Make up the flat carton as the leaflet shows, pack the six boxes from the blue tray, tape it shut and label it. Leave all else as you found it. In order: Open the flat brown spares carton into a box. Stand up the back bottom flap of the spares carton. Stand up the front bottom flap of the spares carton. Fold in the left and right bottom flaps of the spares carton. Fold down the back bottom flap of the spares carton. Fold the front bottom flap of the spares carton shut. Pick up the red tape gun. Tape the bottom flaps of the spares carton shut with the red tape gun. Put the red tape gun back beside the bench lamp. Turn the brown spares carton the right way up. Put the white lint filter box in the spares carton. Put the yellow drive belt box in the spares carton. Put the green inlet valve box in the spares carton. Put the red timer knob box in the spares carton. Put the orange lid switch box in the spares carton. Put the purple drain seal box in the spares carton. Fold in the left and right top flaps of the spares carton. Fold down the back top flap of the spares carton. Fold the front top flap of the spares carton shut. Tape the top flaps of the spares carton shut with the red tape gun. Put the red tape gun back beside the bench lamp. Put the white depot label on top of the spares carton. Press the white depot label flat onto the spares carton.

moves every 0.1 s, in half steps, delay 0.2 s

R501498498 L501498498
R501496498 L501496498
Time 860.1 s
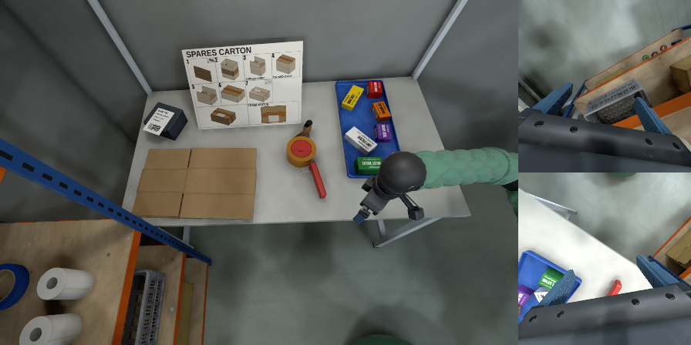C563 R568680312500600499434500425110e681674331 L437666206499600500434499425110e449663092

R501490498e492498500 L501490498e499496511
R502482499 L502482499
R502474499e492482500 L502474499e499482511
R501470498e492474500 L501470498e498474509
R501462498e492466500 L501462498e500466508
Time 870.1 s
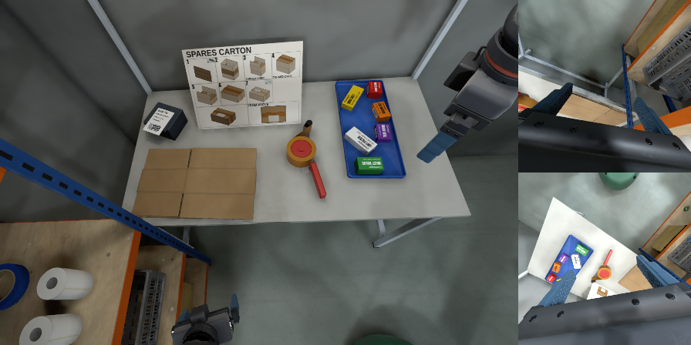C563 R568590312500600499434499425110e682583331 L459673246488591541404500472110e491669109

Le561542554
Le563540555
Le562534557
Le548524547
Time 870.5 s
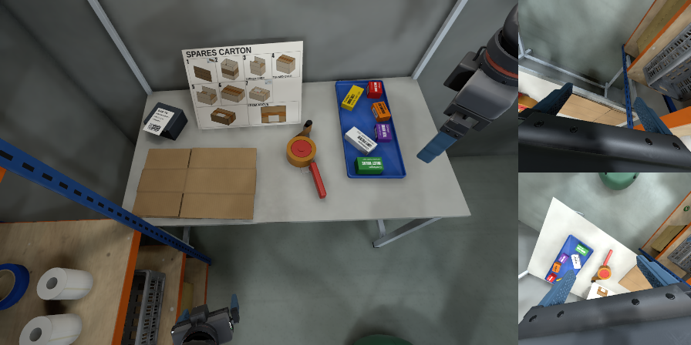C563 R568590312500600499434499425110e682583331 L459673246488590541404500472110e505680118

hold
hold
hold
hold
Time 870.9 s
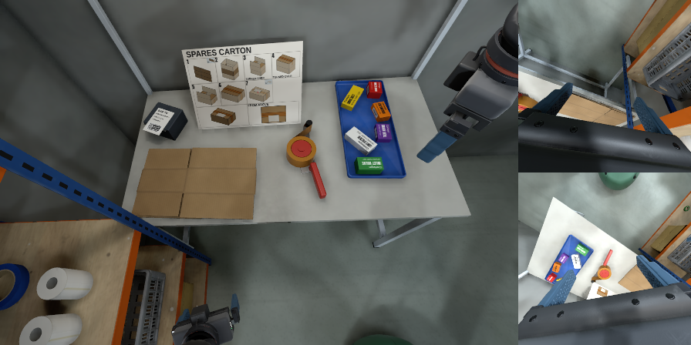C563 R568590312500600499434499425110e681583331 L459673246488591541404500472110e515685125

hold
hold
B503500498
B507501496
B510502494
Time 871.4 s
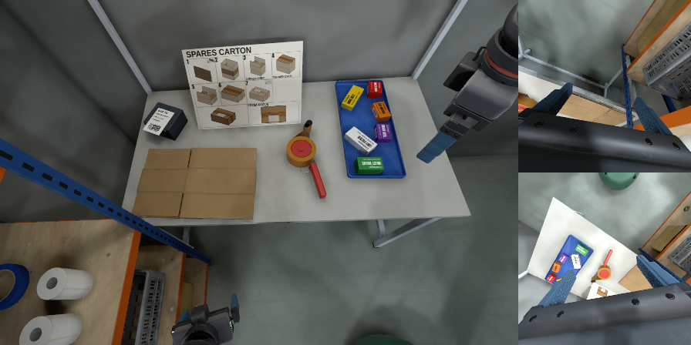C563 R568590312500600499434499425110e681583331 L459673246487591541404499472110e515685125

B513502492
B517502490
B521502488
B524503485
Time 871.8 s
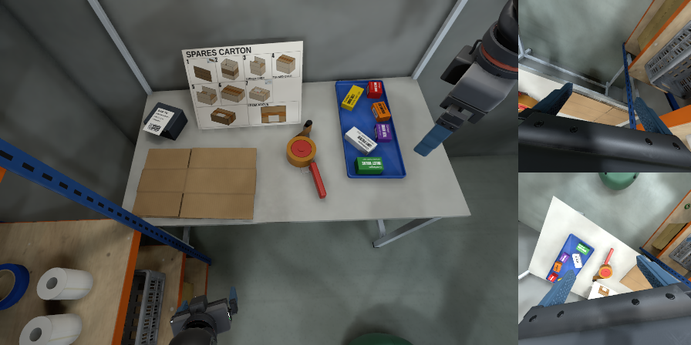C563 R568590315500600499432499426110e681583333 L458673252488591541404499473110e511685130

B526503483
B528503483
B531504481
B533504480
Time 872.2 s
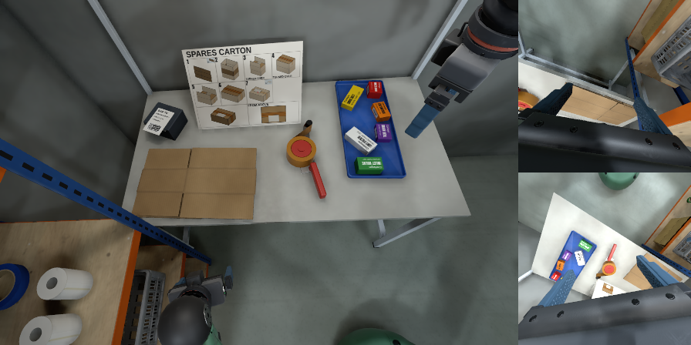C563 R567590324500600499429499429110e681583336 L454674265490591541403499477110e502685141

B534504480
B534504479
B534504479
B535504479
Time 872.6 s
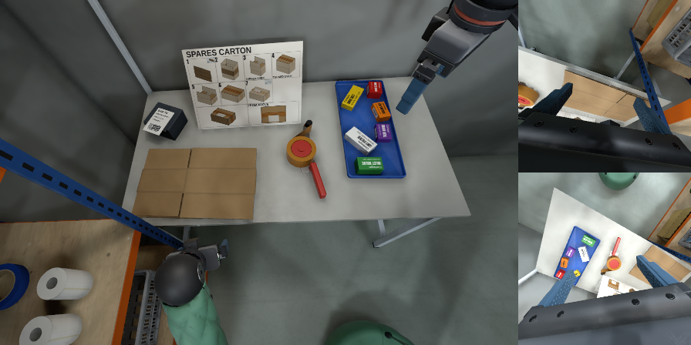C563 R566590336500600499425499433110e681583342 L451673284492591542401499483110e491685157

B534503480
B533503480
B531504481
B530504482
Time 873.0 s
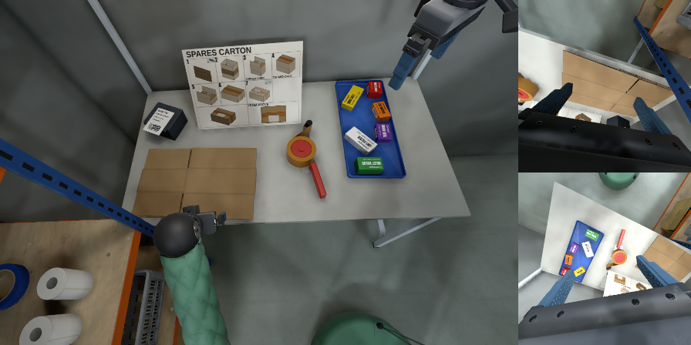C563 R567590349500600499421499438110e682583347 L448673304495591542401499489110e480685175

B527503483
B525503484
B523503486
B519502489
